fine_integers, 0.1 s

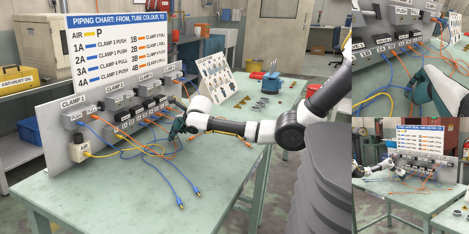R 594 -377 29, 45 15 -88, 30 -95 -1, 1, tips 15 34 124, 16 56 126, 6 44 66, -10 42 59, -22 41 53. Base. Camera 268 563 528, 29 -88 -38, -95 -31 1
59414,-37741,2912,-29359,-4494,-7392,119,1502,3409,12421,1617,5633,12592,633,4424,6650,-968,4215,5891,-2191,4062,5317,0,0,0

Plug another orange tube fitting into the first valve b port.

58150,-37900,3111,-29573,-4027,-7457,0,1593,4041,12239,1704,4966,12373,632,4424,6666,-976,4198,5832,-2146,4108,5255,0,19,-2
